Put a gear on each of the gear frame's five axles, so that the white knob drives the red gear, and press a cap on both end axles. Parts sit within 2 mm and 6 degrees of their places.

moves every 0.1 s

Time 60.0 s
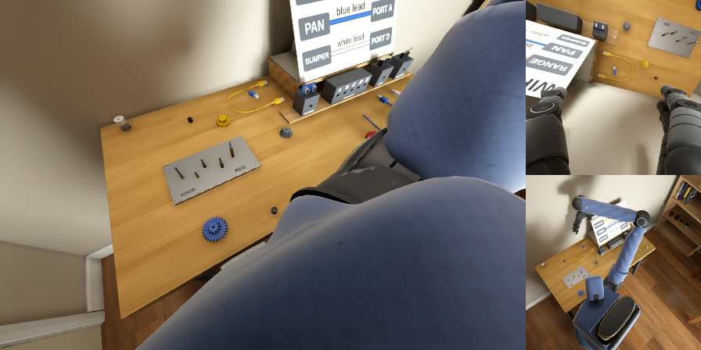C558 R492507397499600500424499435152t500408677i515590678m485590678e586429336

R500499498
B496500500
B486500500
R501497497 B474500500
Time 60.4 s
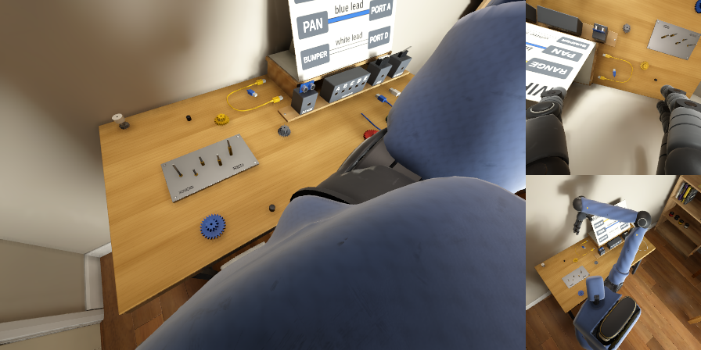C558 R492507397499600499424499435152t500408677i515590678m485590678e586429336

B462500500
B451500500
B444500500
B440500500
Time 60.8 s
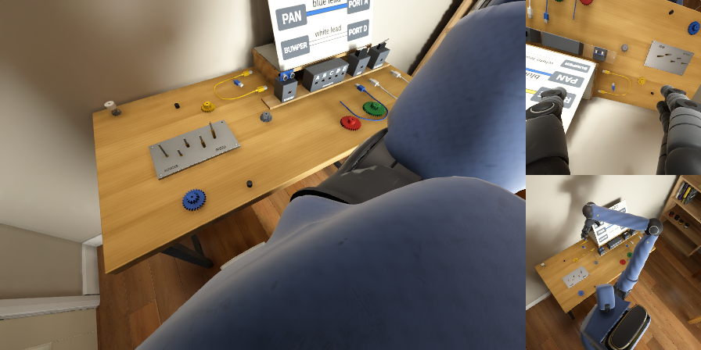C558 R492506397499600499424499435152t500408677i515590678m485590678e586429335

B439500499
B441500499
B447500500
B455500500
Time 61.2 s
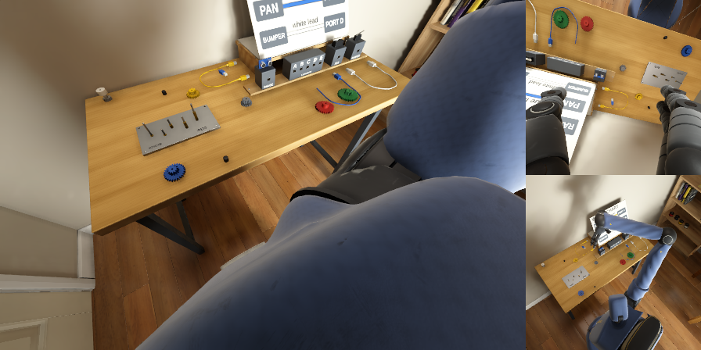C558 R492506398499600500424499435152t500408677i515590678m485590678e583429338

B465500500
B478500500
hold
hold
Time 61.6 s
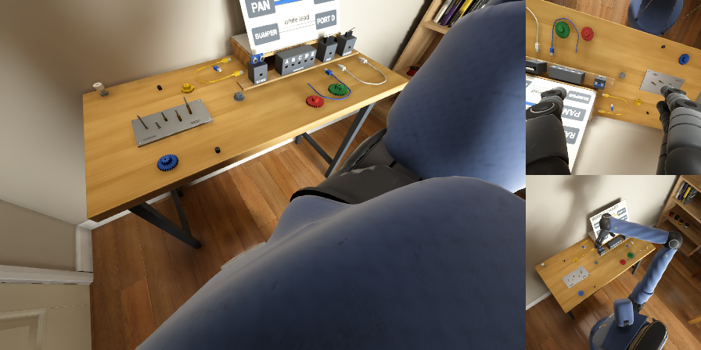C558 R492506398499600500424499435152t500408677i515590678m485590678e585429337

hold
hold
hold
hold
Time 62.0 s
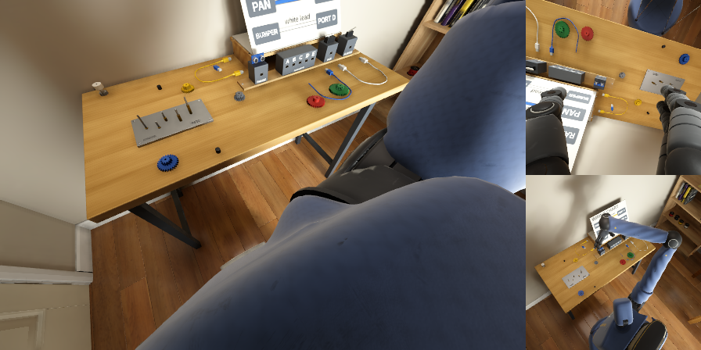C558 R492506397499600499424499435152t500408677i515590678m485590678e586429336

Re504500505
hold
Re505498507
R500500498e505497507
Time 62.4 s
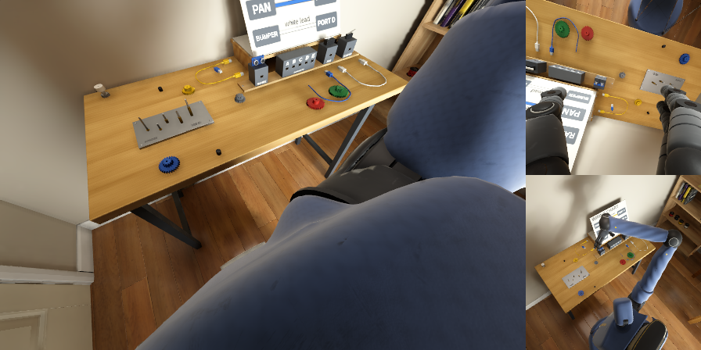C558 R492509397499600500424499435152t500408677i515590678m485590678e587430337

Re506496508
Re506497508
Re506497508
Re506496509
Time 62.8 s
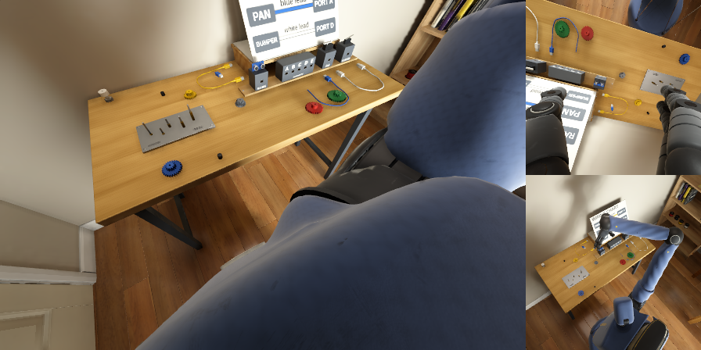C558 R492514397499600499424499435152t500408677i515590678m485590678e588432339

Re507495510
Re507495510
Re507495510
Re507494510
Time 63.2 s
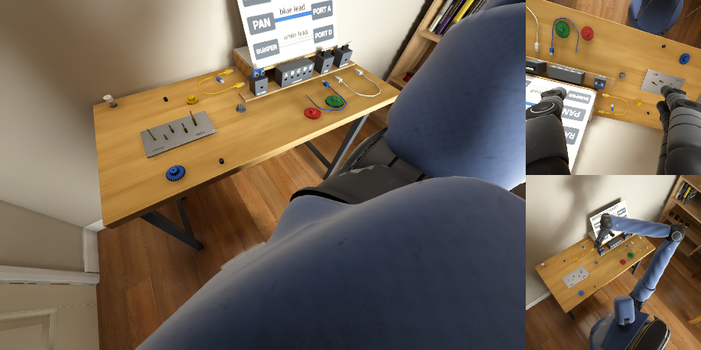C558 R492520397499600499424499435152t500408677i515590678m485590678e590435343

Re507493511
Re507493512
Re507492512
Re507492512
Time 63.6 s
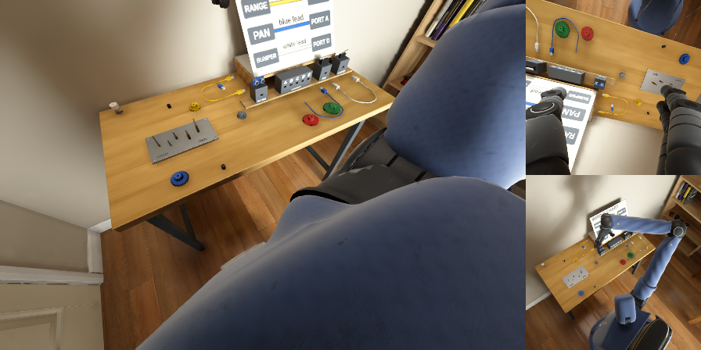C558 R492528397499600499424499435152t500408677i515590678m485590678e592439347

Re507492512
R500499498e507492512
Re506491512
Re506491512
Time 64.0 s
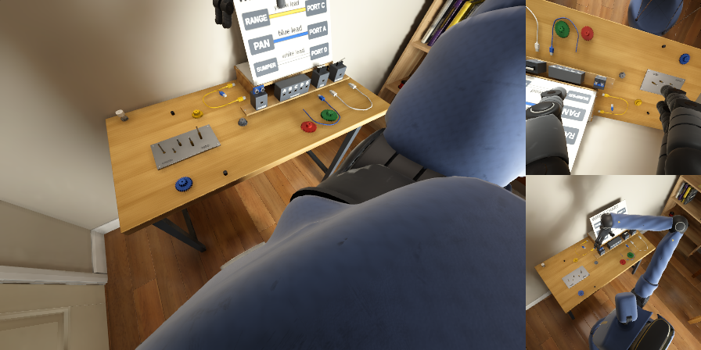C558 R492537397499600499424499435152t500408677i515590678m485590678e594443351

Re506491512
Re505491512
Re505491511
Re505491511
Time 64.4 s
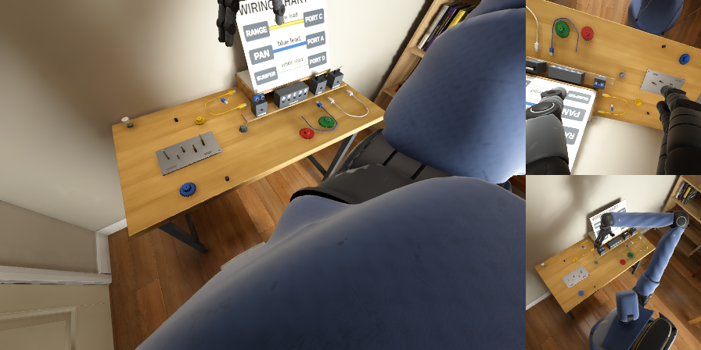C558 R492545397499600499424499435152t500408677i515590678m485590678e595446356

Re504491511
Re504491511
Re504491511
Re504491511
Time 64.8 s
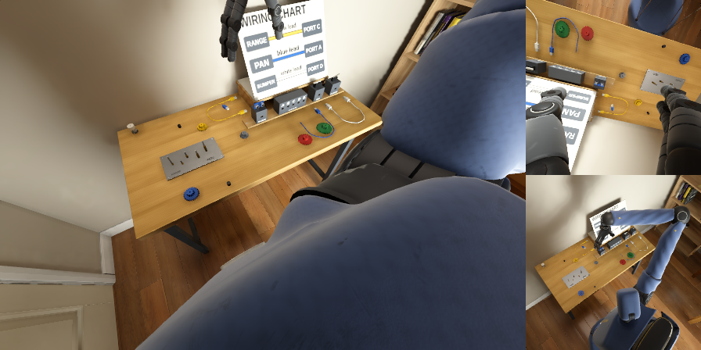C558 R492554397499600499424499435152t500408677i515590678m485590678e596449360

Re503491511
Re503491511
Re503491510
Re503491510
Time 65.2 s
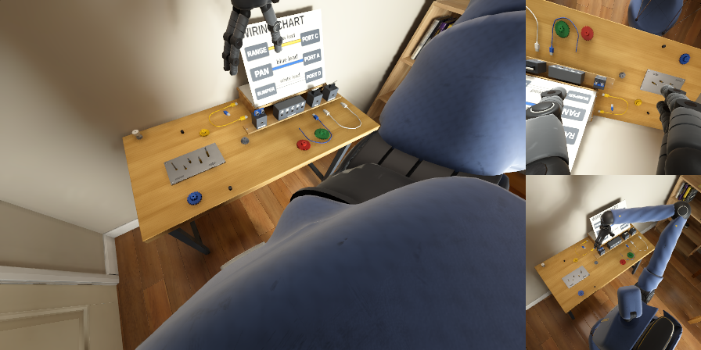C558 R492564397499600499424499435152t500408677i515590678m485590678e596454364

R500499497e502491510
Re502491510
Re502491510
Re502491510
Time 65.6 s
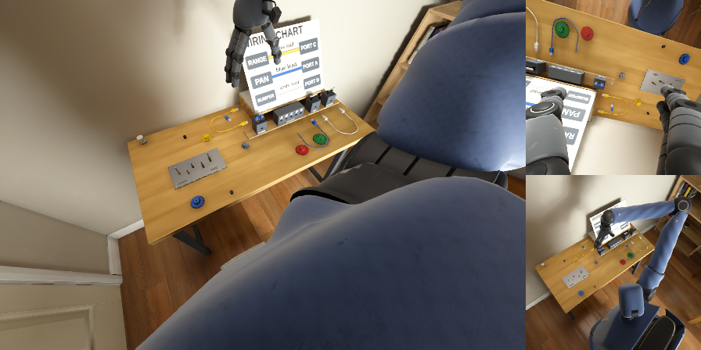C558 R492572397499600499424499435152t500408677i515590678m485590678e595458367

R500498498e502492510
Re502492510
Re501491510
Re501491510
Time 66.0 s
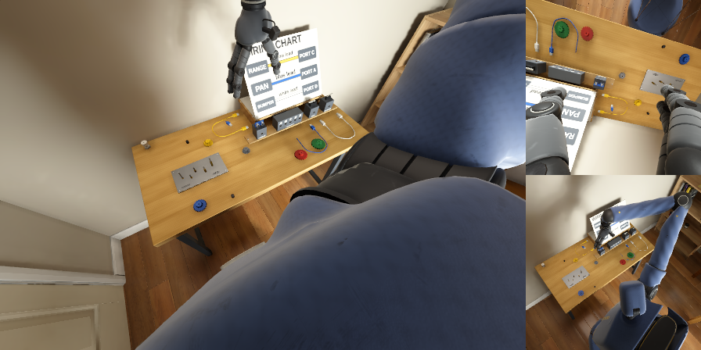C558 R492581397499600499424499435152t500408677i515590678m485590678e594461371

R500498498e501491510
Re500491510
Re500491509
R500498498e500492509
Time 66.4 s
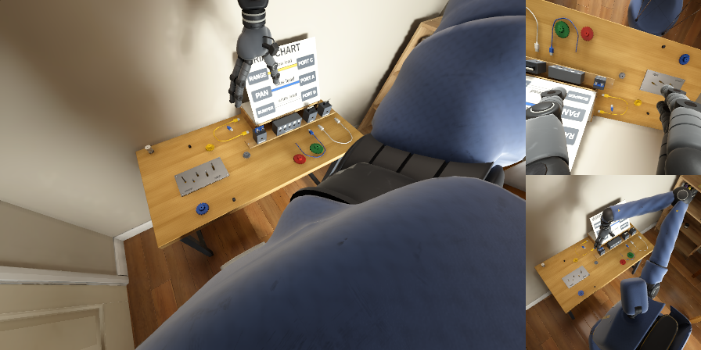C558 R492590397499600499424499435152t500408677i515590678m485590678e593464375

Re500492509
Re500492509
Re500492509
Re500494508
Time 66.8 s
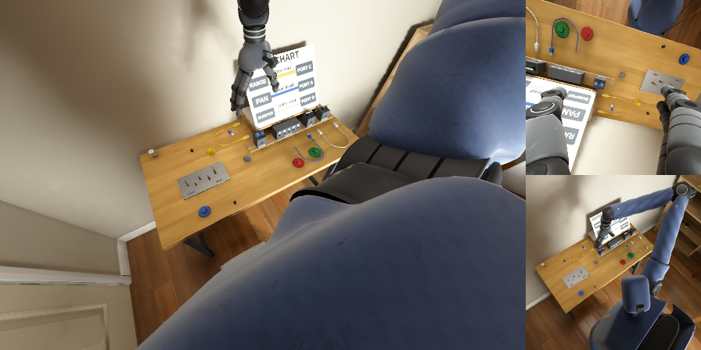C558 R492598397499600499424499435152t500408677i515590678m485590678e591468378

Re501495507
R500498498e501496506
Re501496505
Re501497505
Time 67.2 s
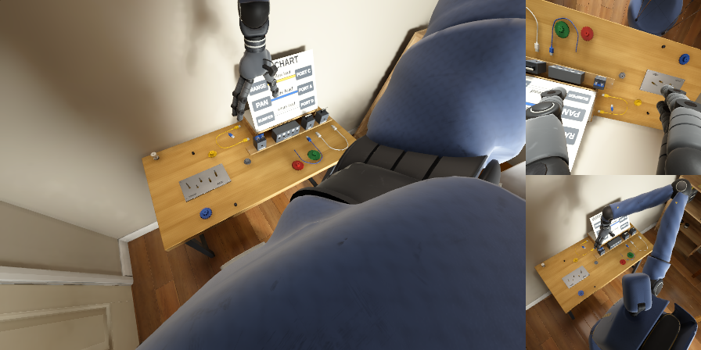C558 R492603397499600499424499435152t500408677i515590678m485590678e590469381

Re501498505
hold
Re502499503
R500497498
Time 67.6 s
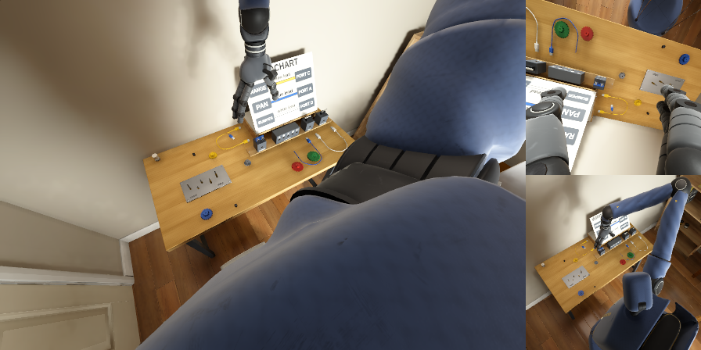C558 R492605397499600499424499435152t500408677i515590678m485590678e589471382

Re502499503
hold
hold
hold
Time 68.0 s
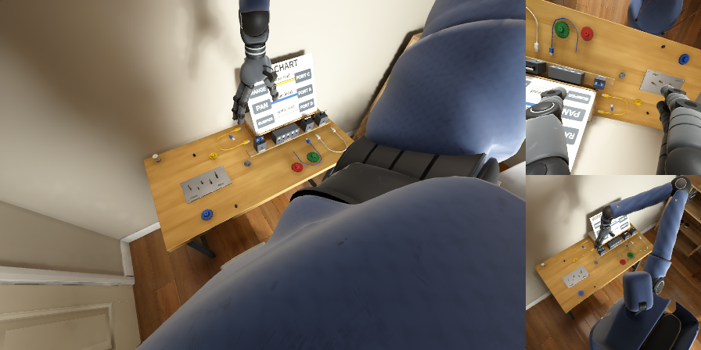C558 R492606397499600499424499435152t500408677i515590678m485590678e589471382

hold
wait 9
R507505496500497500500t500505500i500495500m500495500
R514512494500494500500t500512500i500488500m500488500
R522520492500493500500
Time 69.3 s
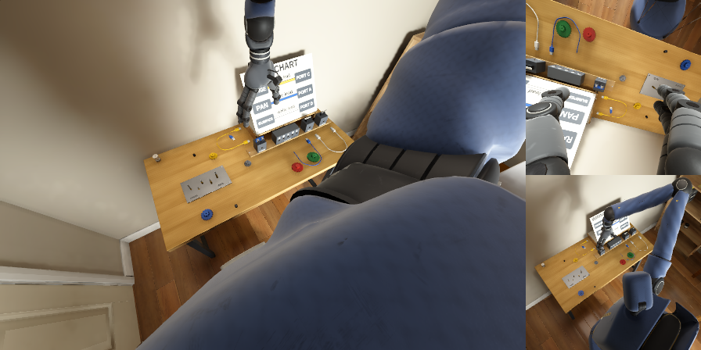C558 R496610396499600499428499431143t500416677i515582679m485582679e592473383

R529526489500493500500t500510499i500490499m500490499
R534530487500494500500t500508499i500490499m500490499
R536532487500494500500t500507500i500489500m500489500
R536534486500493500500t500506500i500488500m500488500
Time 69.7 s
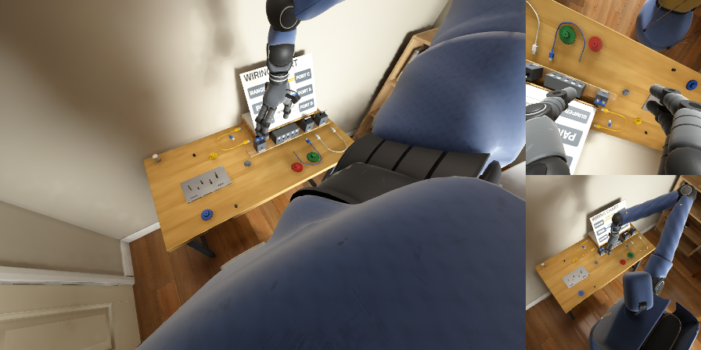C558 R509623392499600499434498425123t500426676i515571678m485571678e605485383

R536534486500493500500t500506500i500487500m500487500
R536534486500494499500t500507500i500488500m500488500
R537534486500494499500t500508500i500488500m500488500
R537534487501493499500t500508500i500488500m500488500e535534488
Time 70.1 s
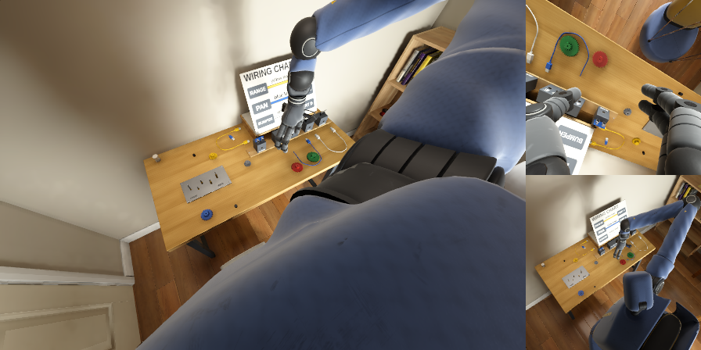C558 R527641386498600498443497418098t500435677i515555678m485555678e621502380

R537534487501494500500t500509500i500488497m500488497e526518485
R536533486500494499500t500509500i500488492m500488492e521508486
R534534484500494499500t500510500i500488486m500488486e517508488
R523536480500494500500t500510500i500488485m500488485
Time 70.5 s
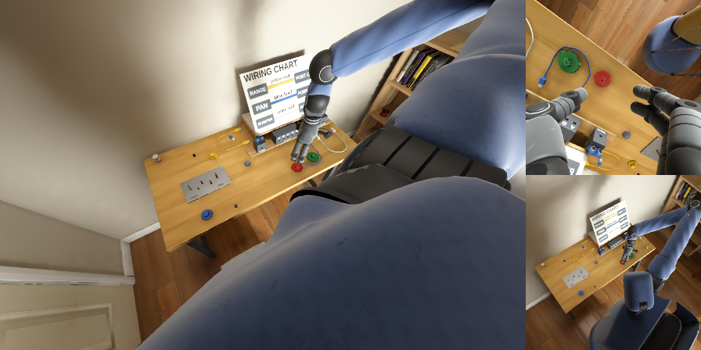C558 R542657380499600498452498412071t500445677i515538668m485538668e631508375

R511535477500494500500t500510497i500489490m500489490
R501523482501495499500t500512490i500489495m500489495
R494509490t500512485
R491502494500499500500t500512485
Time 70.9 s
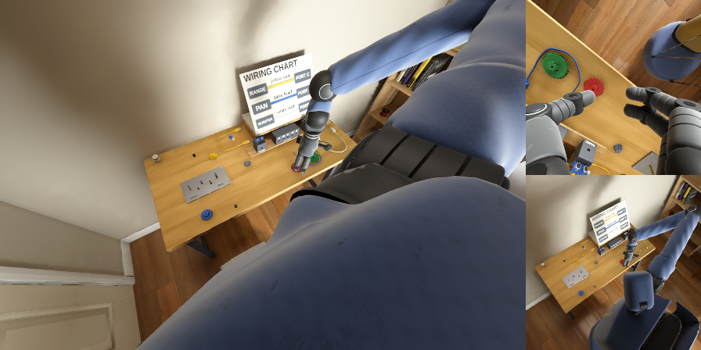C558 R543666374499600498457498410046t500459668i515528660m485528660e633520376

R491501494500499500500t500510491i500497500m500497500
R491501494500499500500t500508496
R491502494500499500500t500506499i500499500m500499500
R490502494500499500500t500505500
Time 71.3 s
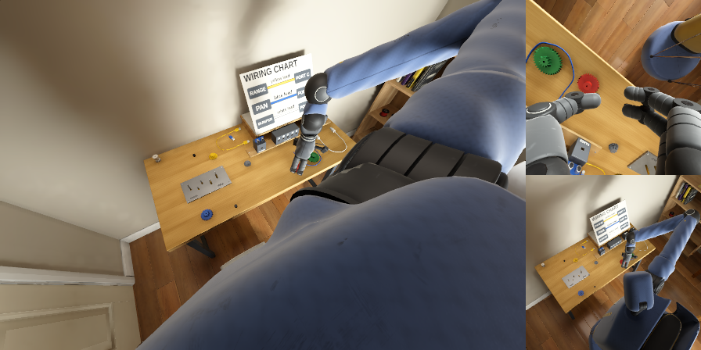C558 R539667372499600498458498409032t500470659i515525660m485525660e635530377

R491501494500499500500t500499500i500497499m500497499
R493501494t500502500i500500499m500500499e509544494
R492502493500499499500t500502500e514564488
R490502494501498500500i500501500m500501500e507566489
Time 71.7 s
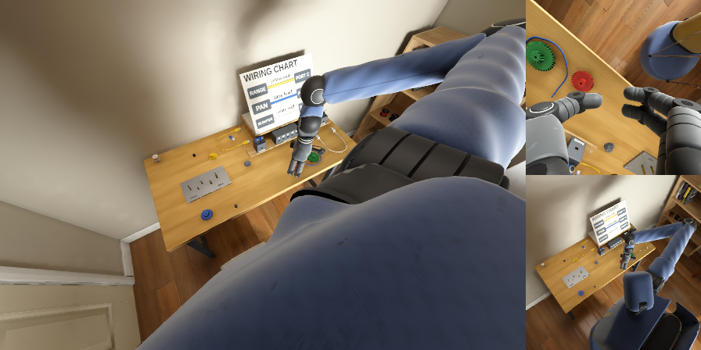C558 R536668370498600497460497408029t500473659i515524659m485524659e639550374

R490501495e501544495
R491501495500499499500e497523501
R491500496500499499500e494512504
R491500496e494507505
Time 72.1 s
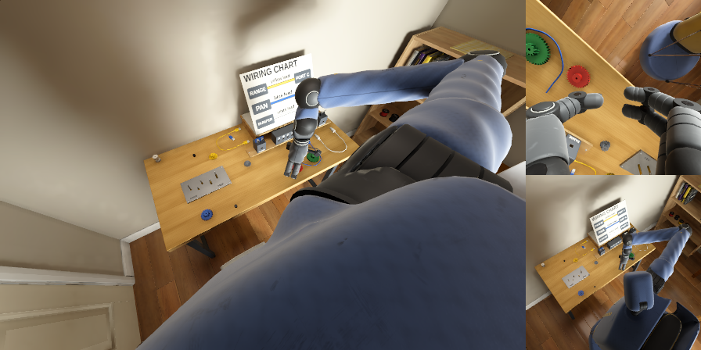C558 R532669369499600498461497408029t500473659i515525660m485525660e638565374

R492500495500499500500e495503504
R493499495e494498505
R493499495500499500500e494498505
R492500495e495498505
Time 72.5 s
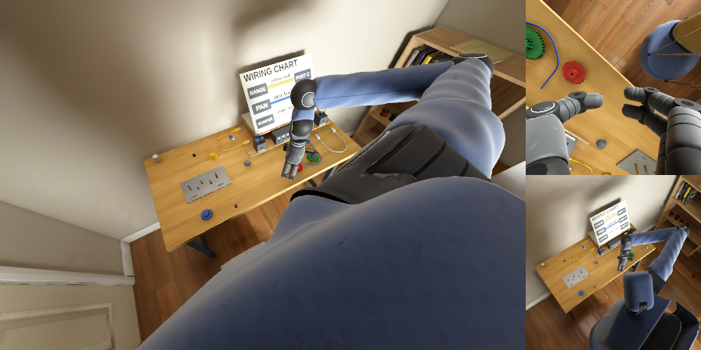C558 R529669367499600498463497407029t500473659i515525660m485525660e635568377

R493500495500499500500e495495505
R493499496e495495505
R493499496500499500500e495495505
R493500495e495496505
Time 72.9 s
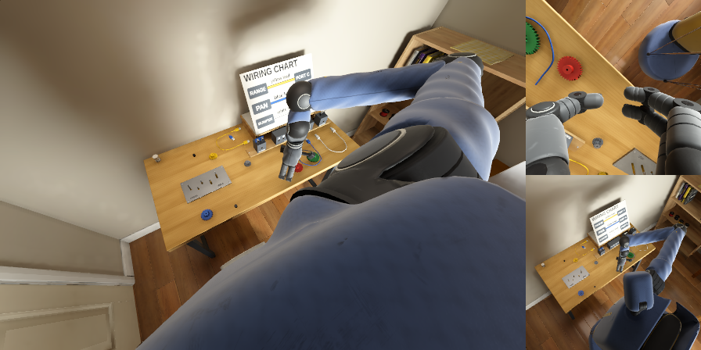C558 R526670366499600498464498407029t500473659i515525660m485525660e632569380

R493499495500499500500e495496505
R492499495e494495506
R490500495500499500500e492497507
R488500494500498500500e490497509
